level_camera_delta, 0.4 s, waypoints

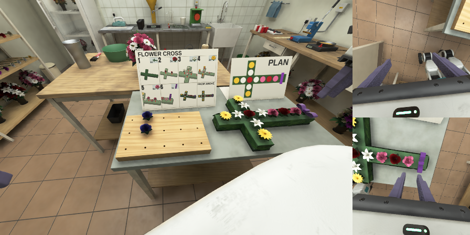R 594 270 384, 0 100 0, 100 0 9, 35. L -401 247 39, 0 100 0, 90 0 44, 128. Base. Head -26 46. Camera 422, 0 73 69, 100 0 0

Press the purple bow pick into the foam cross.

done
